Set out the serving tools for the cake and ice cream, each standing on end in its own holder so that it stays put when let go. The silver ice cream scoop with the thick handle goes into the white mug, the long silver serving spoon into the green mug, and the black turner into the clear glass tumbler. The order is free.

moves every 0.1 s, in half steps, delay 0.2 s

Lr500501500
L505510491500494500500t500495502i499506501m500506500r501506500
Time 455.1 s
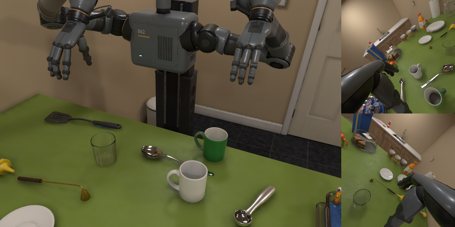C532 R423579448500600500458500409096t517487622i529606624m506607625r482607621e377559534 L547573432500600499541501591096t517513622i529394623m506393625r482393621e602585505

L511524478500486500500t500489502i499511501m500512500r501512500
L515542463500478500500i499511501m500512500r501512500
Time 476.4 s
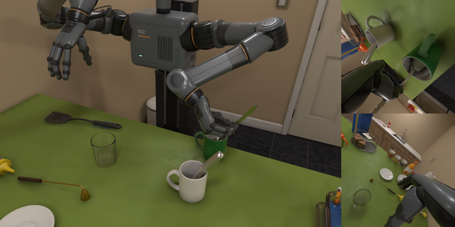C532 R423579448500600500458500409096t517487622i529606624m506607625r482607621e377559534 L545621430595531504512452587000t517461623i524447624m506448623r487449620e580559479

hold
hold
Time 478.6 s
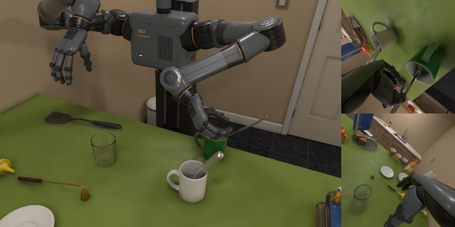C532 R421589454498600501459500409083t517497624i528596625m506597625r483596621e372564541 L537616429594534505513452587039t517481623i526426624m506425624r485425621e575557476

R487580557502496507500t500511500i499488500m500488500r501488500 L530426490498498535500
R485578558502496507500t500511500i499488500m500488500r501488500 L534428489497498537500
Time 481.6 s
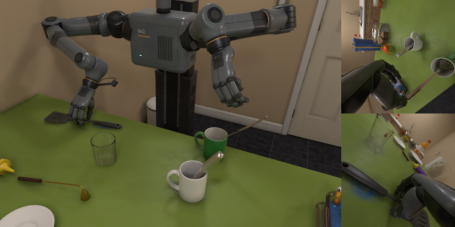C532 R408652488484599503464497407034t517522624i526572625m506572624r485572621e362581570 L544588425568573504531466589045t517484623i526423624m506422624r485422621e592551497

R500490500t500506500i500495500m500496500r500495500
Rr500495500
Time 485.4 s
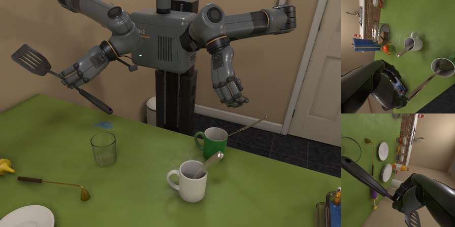C532 R420588442417550523476506403004t517536624i524556625m506558624r487556621e406539519 L544588424568573504531466589045t517484623i526423624m506422624r485422621e592551497

R503504482
hold
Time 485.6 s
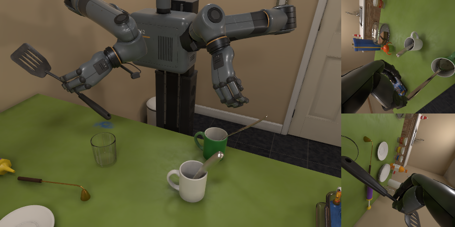C532 R421588436412541524477507403004t517536624i524556625m506558624r487556621e416542514 L544588424568573504531466589045t517484623i526423624m506422624r485422621e592551497

hold
hold
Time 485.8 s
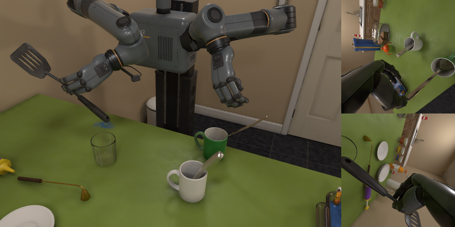C532 R421589435412540524477507403004t517536624i524556625m506558624r487556621e416542514 L544588424568573504531466589045t517484623i526423624m506422624r485422621e592551497

R500500500494502507500e510494501
R499498498488504513500e525488499
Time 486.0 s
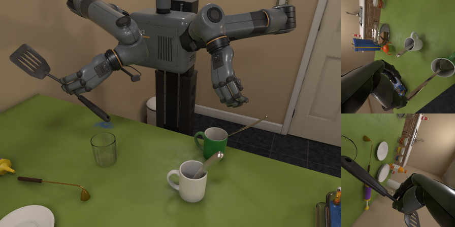C532 R421589435412541523477507403004t517536624i524556625m506558624r487556621e416542514 L544588424568573504531466589045t517484623i526423624m506422624r485422621e592551497

R499496498485506516500
R501498498484508518500t501508498i499492497e537494494
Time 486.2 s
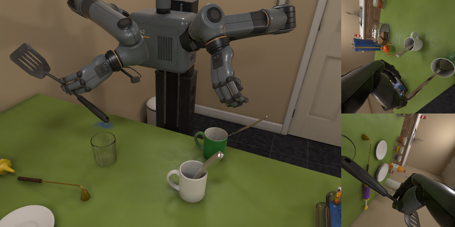C532 R421589435411539523476503403004t517536624i524556625m506558624r487556621e417542514 L544588424568573504531466589045t517484623i526423624m506422624r485422621e592551497

R502514499485508516500e545500490
R507530496488504513500
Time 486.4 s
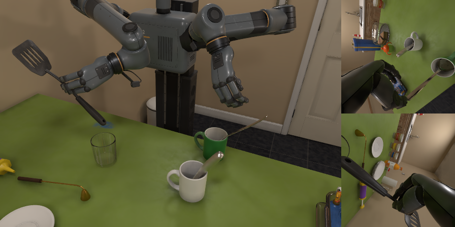C532 R421588435409534523474496404004t517536624i524556625m506558624r487556621e420541514 L544588424568573504531466589045t517484623i526423624m506422624r485422621e592551497

R512546495494502507500
R514556496
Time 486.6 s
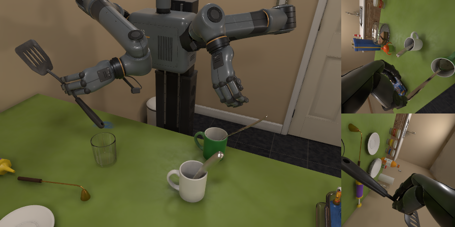C532 R421590435408530524472489405004t516536624i524556625m506558624r487556621e425540513 L544588425568573504531466589045t517484623i526423624m506422624r485422621e592551497

R514558496
R513558498
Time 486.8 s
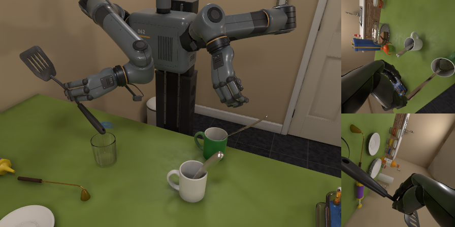C532 R423596434407529524471487405004t516536624i524556625m506558624r487556621e428543511 L544588424568573504531466589045t517484623i526423624m506422624r485422621e592551497

R515556498
R515554498
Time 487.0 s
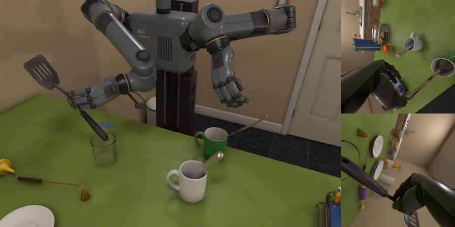C532 R424602434407529524471487405004t516536624i524556625m506558624r487556621e430547509 L544588424568573504531466589045t517484623i526423624m506422624r485422621e592551497

R513548498
R511540497
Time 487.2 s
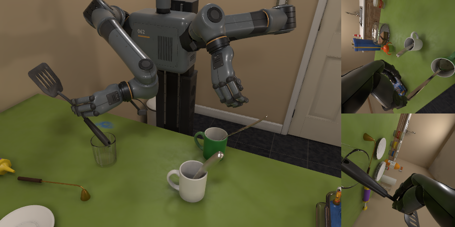C532 R426608433407529524471487405004t516536624i524556625m506558624r487556621e432551508 L544588424568573504531466589045t517484623i526423624m506422624r485422621e592551497

R507530498
R504520499
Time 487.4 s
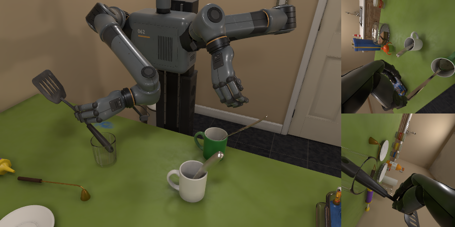C532 R427613433407529524471487405004t516536624i524556625m506558624r487556621e434555507 L544588424568573504531466589045t517484623i526423624m506422624r485422621e592551497

R504512501
hold
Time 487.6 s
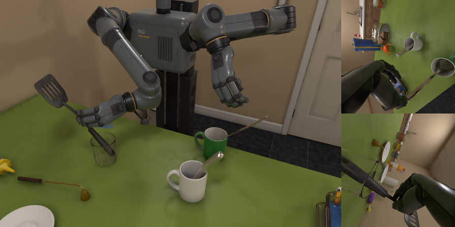C532 R428616433407529524471487405004t516536624i524556625m506558624r487556621e435558506 L544588424568573504531466589045t517484623i526423624m506422624r485422621e592551497

hold
hold
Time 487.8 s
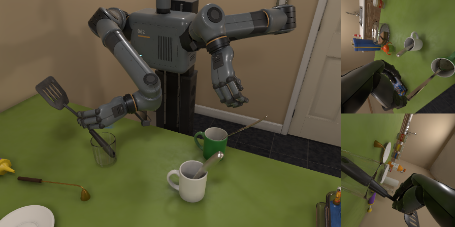C532 R428617433407529524471487405004t516536624i524556625m506558624r487556621e435559506 L544588424568573504531466589045t517484623i526423624m506422624r485422621e592551497

hold
Rt501505499i500497499m500499500
Rt500499500i500499500m500499500
Ri500501500m500501500r500501500
Rt500499500i500502500m500502500r500502500
